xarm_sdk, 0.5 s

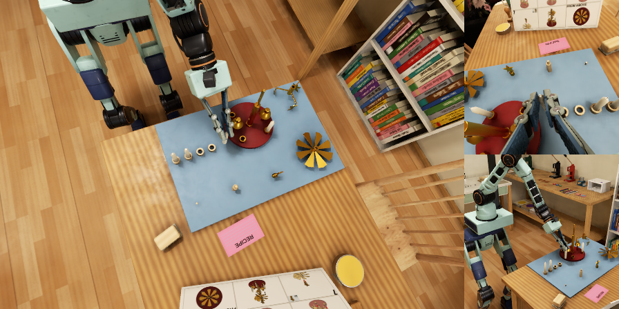R 535 245 128, 71 8 -70, 13 -99 1, 11. Base. Camera 737 122 701, -22 19 -96, 36 93 10
arm.set_servo_cartesian([535.4, 244.8, 127.6, 178.9, -45.3, 8.0])
arm.set_gripper_position(70)
base.move(0.0, 0.0, 0.0)

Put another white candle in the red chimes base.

arm.set_servo_cartesian([539.3, 306.2, 124.5, 179.7, -45.2, 15.9])
arm.set_gripper_position(0)
